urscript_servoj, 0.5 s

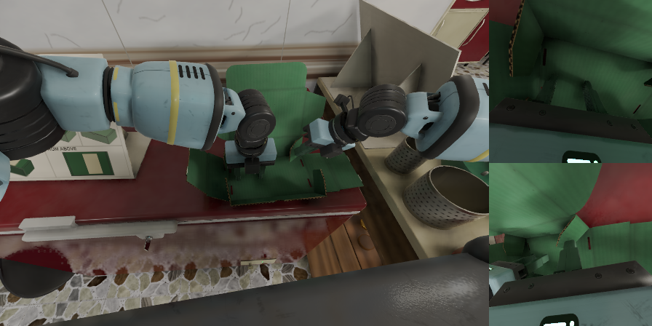R joints 122 62 -99 119 81 -51 62, 515 -209 53, 35 40 -85, 4 -91 -41, 0. L joints 132 -1 -113 86 101 -68 80, 483 -63 15, 6 0 -100, -5 -100 0, 49. Torso joints 360. Base. Head -8 52. Camera 203 -10 432, 61 -9 -79, -14 -99 0
servoj([2.1279, 1.0853, -1.7310, 2.0840, 1.4138, -0.8933, 1.0858]) # right
rq_move(255) # right
servoj([2.3092, -0.0167, -1.9643, 1.4928, 1.7652, -1.1903, 1.3948]) # left
rq_move(141) # left
set_torso([0.360])
set_base([0.000, 0.000, 0.0000])
set_head([-0.1419, 0.9086])

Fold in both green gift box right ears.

servoj([2.1091, 1.0201, -1.7264, 2.0372, 1.3945, -0.8853, 1.1117]) # right
servoj([2.2927, -0.0215, -1.9764, 1.4893, 1.7540, -1.1739, 1.3989]) # left
set_base([0.000, 0.000, 0.0001])
